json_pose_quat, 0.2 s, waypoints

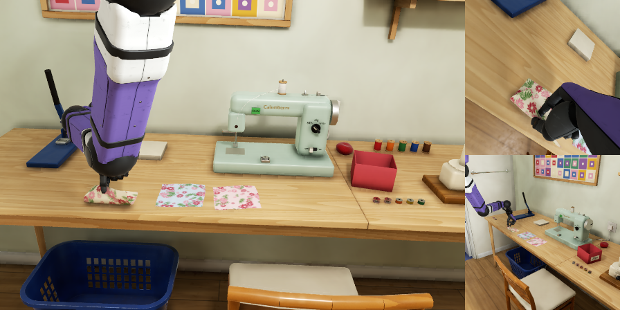R 432 233 814, -44 2 -90, 90 -4 -44, 0, tips 22 40 122, 21 53 120, 5 29 74, -8 26 68, -18 29 65. Base. Camera -539 -127 1366, 91 0 -41, 2 -100 4
{"arm": {"position": [0.432, 0.233, 0.814], "rotation": [0.163, -0.705, -0.672, 0.156], "gripper": 0.000, "thumb": [0.022, 0.040, 0.122], "index": [0.021, 0.053, 0.120], "middle": [0.005, 0.029, 0.074], "ring": [-0.008, 0.026, 0.068], "little": [-0.018, 0.029, 0.065]}, "base": [0.000, 0.000, 0.000]}

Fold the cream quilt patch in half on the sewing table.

{"arm": {"position": [0.450, 0.232, 0.813], "rotation": [0.171, -0.703, -0.671, 0.161], "thumb": [0.021, 0.043, 0.121], "index": [0.020, 0.049, 0.119], "ring": [-0.009, 0.026, 0.068], "little": [-0.016, 0.029, 0.065]}}
